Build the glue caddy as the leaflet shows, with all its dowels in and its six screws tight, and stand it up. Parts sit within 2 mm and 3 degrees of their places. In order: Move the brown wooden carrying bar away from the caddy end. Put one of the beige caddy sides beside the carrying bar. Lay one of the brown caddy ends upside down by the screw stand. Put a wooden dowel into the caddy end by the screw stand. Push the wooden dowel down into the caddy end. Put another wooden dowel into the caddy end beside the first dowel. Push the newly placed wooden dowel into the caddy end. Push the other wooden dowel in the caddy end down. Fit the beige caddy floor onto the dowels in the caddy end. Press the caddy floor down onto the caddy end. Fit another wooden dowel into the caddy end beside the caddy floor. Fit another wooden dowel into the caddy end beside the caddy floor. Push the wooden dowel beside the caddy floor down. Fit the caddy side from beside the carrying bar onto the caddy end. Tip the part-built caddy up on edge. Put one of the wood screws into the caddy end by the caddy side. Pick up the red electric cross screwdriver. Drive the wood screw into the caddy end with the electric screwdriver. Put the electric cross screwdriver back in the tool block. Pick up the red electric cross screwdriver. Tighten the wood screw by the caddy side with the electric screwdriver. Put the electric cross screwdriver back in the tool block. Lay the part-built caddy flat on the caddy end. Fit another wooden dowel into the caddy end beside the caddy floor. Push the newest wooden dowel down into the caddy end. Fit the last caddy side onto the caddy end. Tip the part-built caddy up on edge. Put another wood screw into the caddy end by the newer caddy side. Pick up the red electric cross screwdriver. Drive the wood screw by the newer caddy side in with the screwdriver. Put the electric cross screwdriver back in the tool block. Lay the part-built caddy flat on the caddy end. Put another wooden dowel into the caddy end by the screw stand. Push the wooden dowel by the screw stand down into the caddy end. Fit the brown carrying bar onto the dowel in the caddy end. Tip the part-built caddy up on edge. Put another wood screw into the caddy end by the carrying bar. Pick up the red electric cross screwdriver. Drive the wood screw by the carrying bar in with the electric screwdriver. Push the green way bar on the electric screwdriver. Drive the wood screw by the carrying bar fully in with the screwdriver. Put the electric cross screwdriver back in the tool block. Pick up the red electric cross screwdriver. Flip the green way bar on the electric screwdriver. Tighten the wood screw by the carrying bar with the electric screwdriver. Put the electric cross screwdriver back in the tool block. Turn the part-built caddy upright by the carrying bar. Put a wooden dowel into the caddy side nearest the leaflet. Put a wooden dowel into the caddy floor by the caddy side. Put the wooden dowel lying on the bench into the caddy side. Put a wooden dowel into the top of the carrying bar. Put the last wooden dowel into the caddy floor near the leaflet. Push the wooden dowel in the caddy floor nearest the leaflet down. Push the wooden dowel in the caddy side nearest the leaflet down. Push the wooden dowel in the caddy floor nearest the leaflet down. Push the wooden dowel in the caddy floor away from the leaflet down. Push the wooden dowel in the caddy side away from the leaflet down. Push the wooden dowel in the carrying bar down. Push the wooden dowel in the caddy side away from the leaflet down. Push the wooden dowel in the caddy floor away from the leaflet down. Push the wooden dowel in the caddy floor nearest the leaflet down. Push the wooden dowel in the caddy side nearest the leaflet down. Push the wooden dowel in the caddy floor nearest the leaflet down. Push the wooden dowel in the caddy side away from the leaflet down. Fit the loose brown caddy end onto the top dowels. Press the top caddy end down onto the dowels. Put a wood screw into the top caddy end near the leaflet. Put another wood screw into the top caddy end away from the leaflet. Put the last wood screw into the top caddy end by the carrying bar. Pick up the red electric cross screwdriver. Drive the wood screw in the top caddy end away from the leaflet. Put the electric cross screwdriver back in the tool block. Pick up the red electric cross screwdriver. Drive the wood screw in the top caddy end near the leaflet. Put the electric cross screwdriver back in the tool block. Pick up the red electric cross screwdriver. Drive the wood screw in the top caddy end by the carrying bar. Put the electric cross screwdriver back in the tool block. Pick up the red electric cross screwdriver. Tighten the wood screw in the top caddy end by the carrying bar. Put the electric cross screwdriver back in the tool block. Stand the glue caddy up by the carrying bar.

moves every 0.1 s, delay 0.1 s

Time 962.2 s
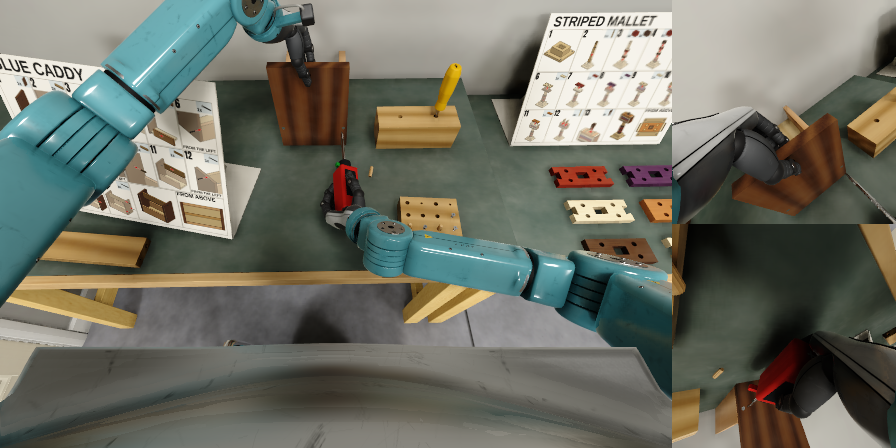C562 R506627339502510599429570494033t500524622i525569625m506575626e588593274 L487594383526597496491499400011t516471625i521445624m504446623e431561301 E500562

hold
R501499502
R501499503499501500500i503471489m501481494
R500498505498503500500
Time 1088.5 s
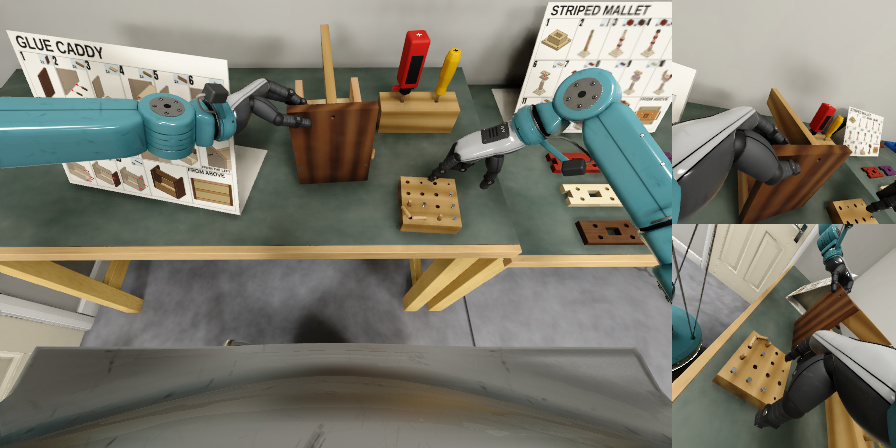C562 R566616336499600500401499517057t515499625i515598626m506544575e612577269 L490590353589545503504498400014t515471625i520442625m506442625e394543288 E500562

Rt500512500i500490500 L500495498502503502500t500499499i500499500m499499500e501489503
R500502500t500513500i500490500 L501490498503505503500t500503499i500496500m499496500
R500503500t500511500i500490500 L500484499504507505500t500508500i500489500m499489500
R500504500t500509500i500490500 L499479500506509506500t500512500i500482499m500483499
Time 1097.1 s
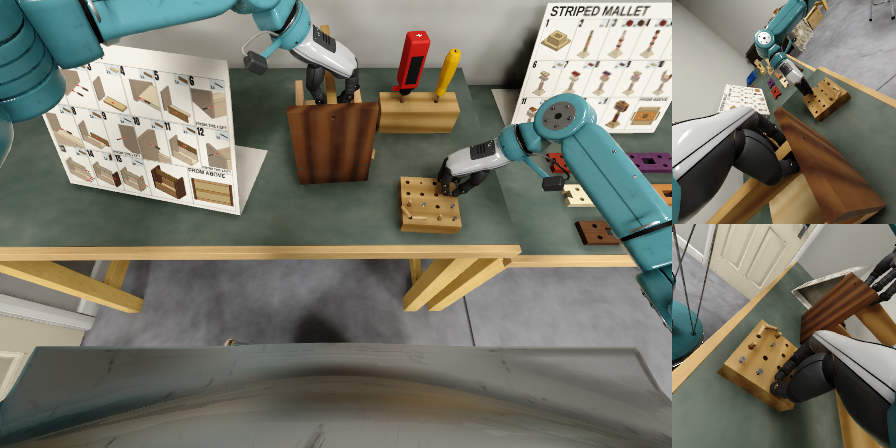C562 R565626337500600500401500516000t515537625i516555626m506544569e609580269 L503591361499600509400500493011t515468624i521443625m500442625e431532306 E500562

Rm500500497
hold
Lt506456475m505517491
Rm500500497
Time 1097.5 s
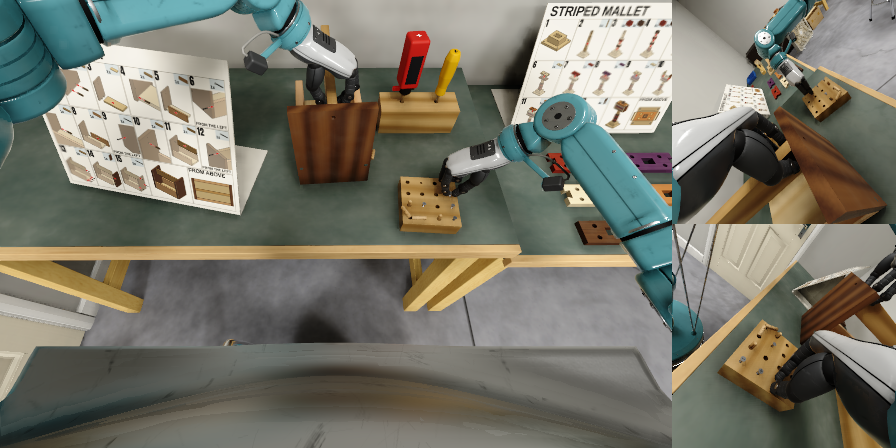C562 R565626337500600500401500516000t515537625i516555626m506544566e609580269 L503591361499600509400500493011t515468624i521442625m501442625e431532307 E500562

hold
hold
R501505499 L500501501500500500500
R501503498 Li498528485m496518490
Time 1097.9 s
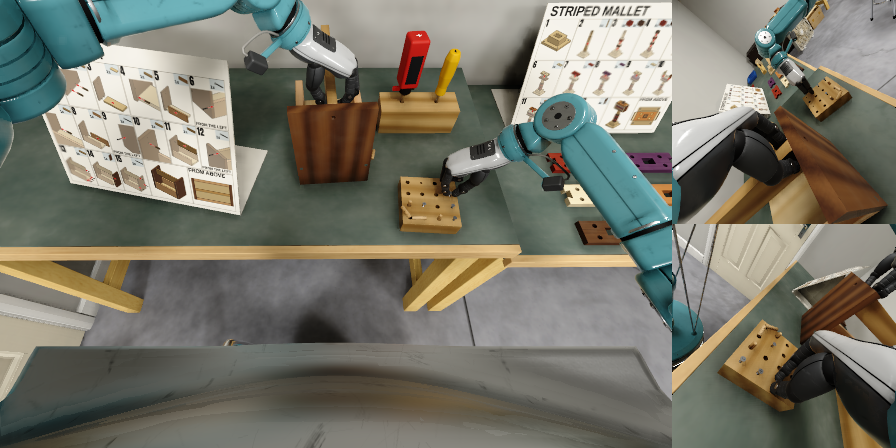C562 R565626337500600500401500516000t515537625i516555626m507544563e609580269 L503591361499600509400500492011t516468624i521443625m509442625e431532306 E500562

R501501498
R500498498
R500496499 Lm503517491
R501494500
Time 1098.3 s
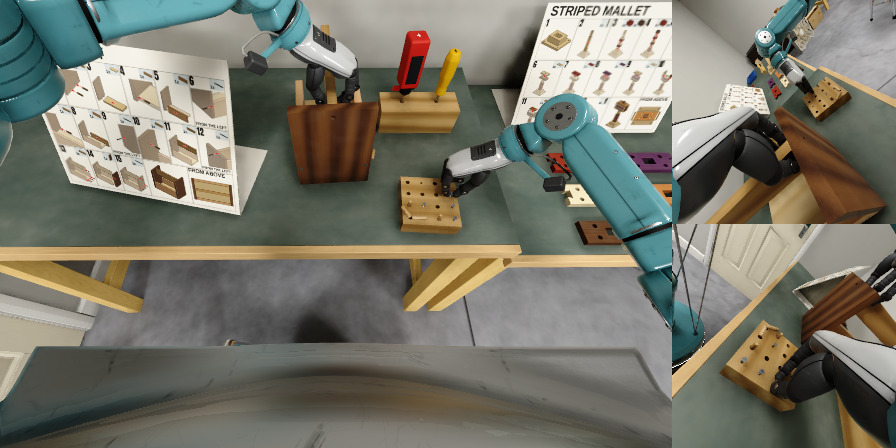C562 R566626336500600500401500516000t515537625i516555626m507544563e610580268 L503591361499600509400500493011t515468624i521443625m501442625e431532306 E500562

R501494501t501508497i501494498m500501500
R500495501t501505498i500496499m500501501
Ri501496499m500500503
Ri500498500
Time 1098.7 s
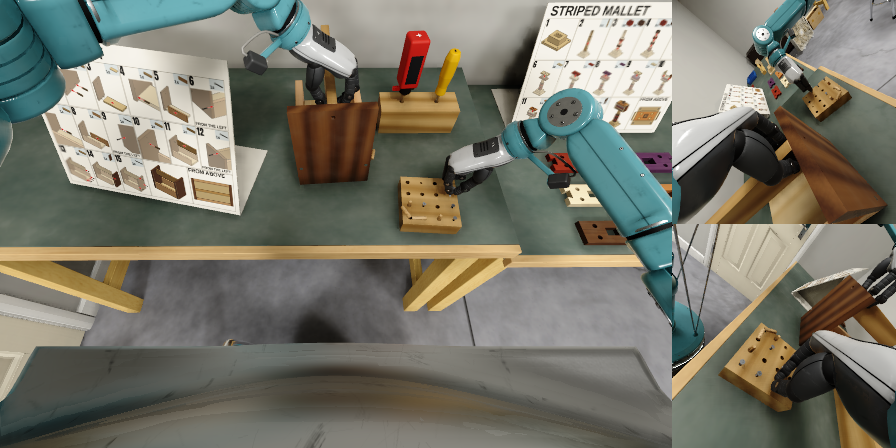C562 R566623336500600500401500516000t515541623i517552625m507545563e610580268 L502591361499600509400500493011t515468624i521442625m503442625e431532306 E500562

Rm500499503
hold
Rt500501500
Rm500500501
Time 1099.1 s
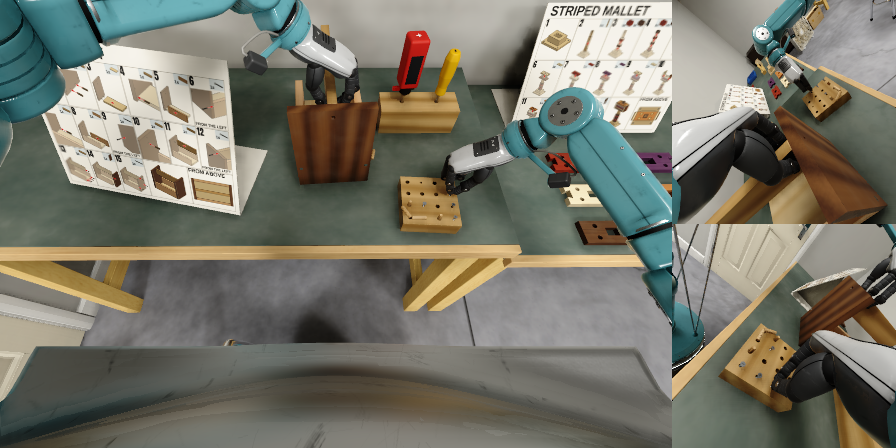C562 R566623336500600500401500516000t516541623i517551625m507544567e610579268 L502591361499600509400500492011t515468624i521442625m503442625e431532306 E500562

hold
Rt500499500i500501500m500500502
Rt499495501i499507500m500500504
Rt500492501i499510500m500500506
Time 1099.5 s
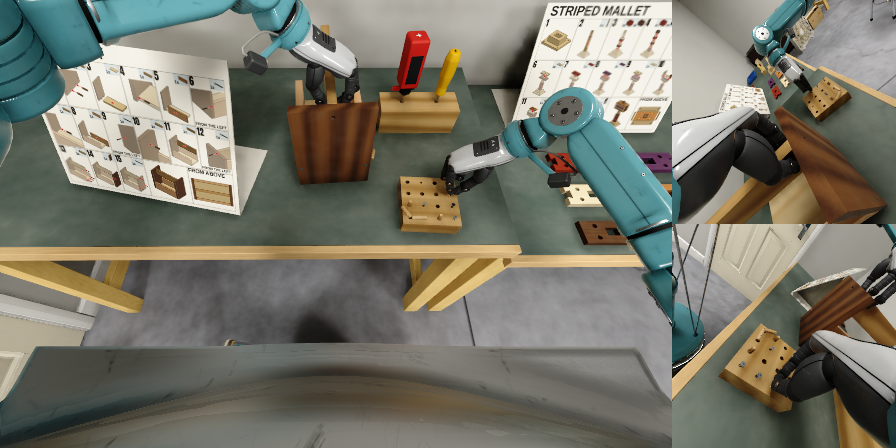C562 R566623336500600500401500516000t516540624i517552625m507544569e610580268 L502591361499600509400500492011t515468624i521442625m503442625e431532306 E500562

Rt500493501i499510501
Ri499505500
hold
hold
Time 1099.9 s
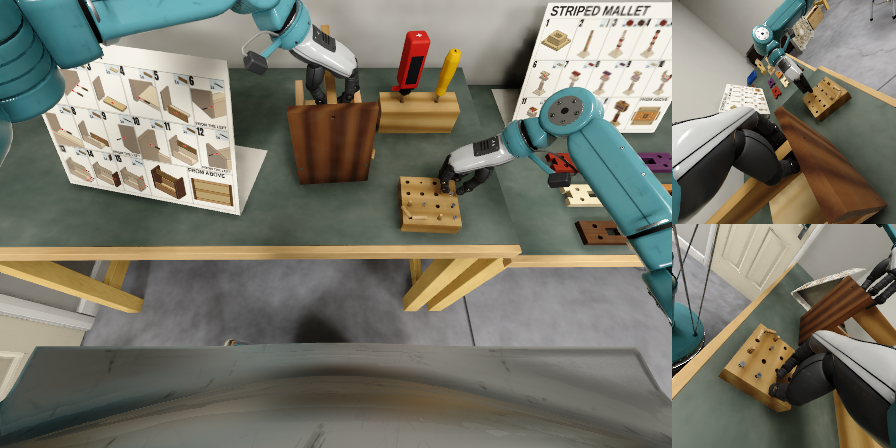C562 R566623336500600500401500516004t515533625i515561625m507544574e610579268 L502591361499600509400500492011t515468624i521442625m503442625e431532306 E500562

hold
hold
R500501500500500501500 Lt505456475m502518490
R501502501501500504500
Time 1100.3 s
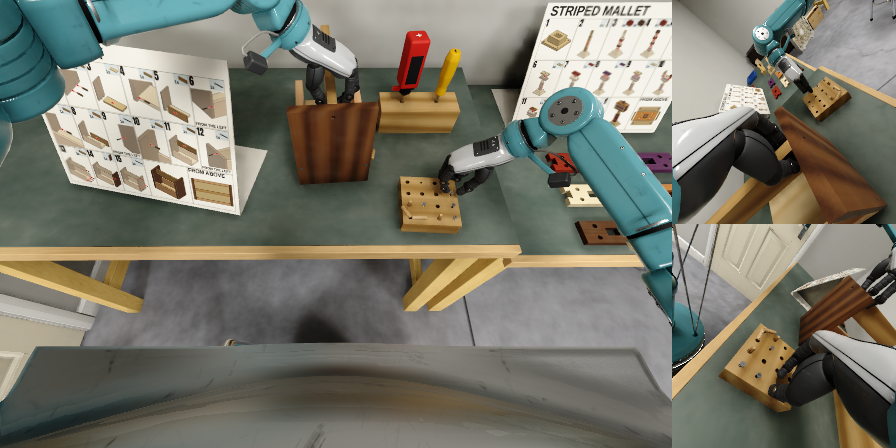C562 R566623336500600500401500516005t516532625i515561625m507544574e610579268 L502591361499600509400500492011t515468624i521442625m503442625e431532306 E500562

R501503501501500506500
R500503501501500507500
R500504501501500506500
hold
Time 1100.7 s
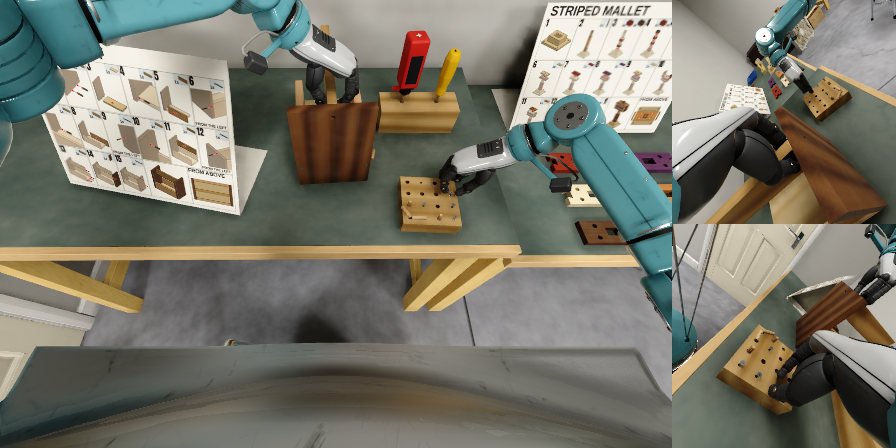C562 R565625336491600501402490516005t516532625i515561625m507544574e610581267 L502591361499600509400500492011t516468624i521443625m509442625e431532306 E500562

hold
hold
R499501500
hold
R499503501
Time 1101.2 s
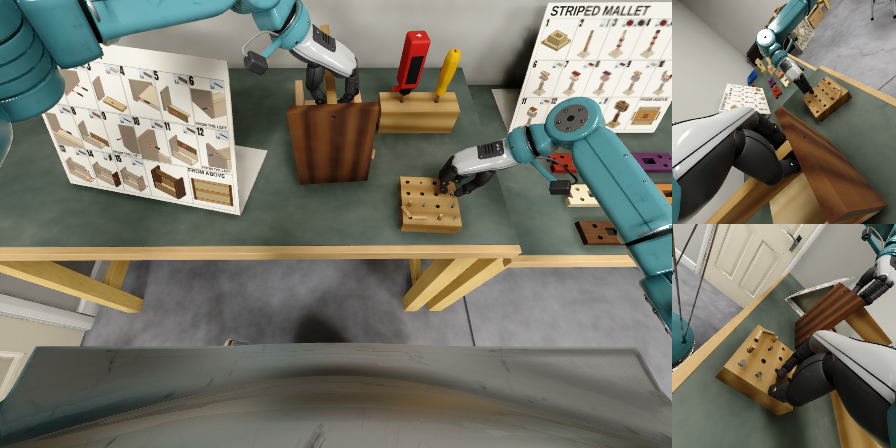C562 R565625336490599501402490516005t516532625i515561625m507544574e610581267 L502591361499600509400500492011t516468624i521443625m509442625e431532306 E500562

R500504501 Lt505456475m496519489
R500504501
R500505501
R500506501t499499500
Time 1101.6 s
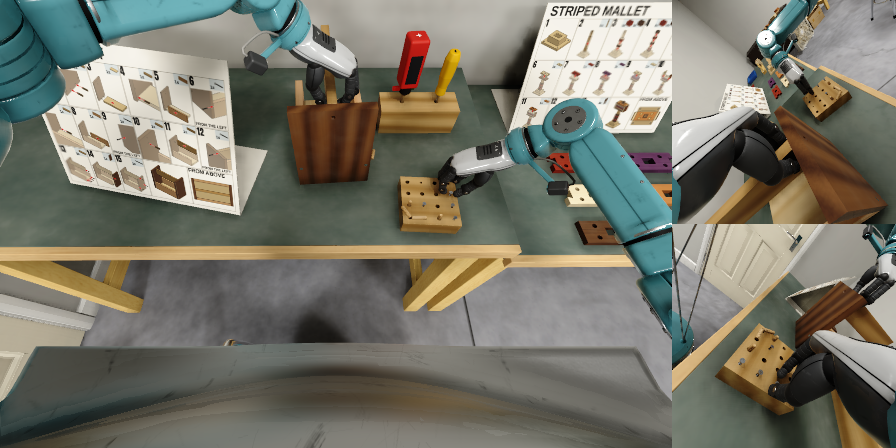C562 R565626337490599502402490516004t516533625i515561625m507544574e610581267 L502591361499600509400500492011t516468624i521442625m507442625e431532306 E500562

R500506500
R500507500
Rt498498500
Rt497498500
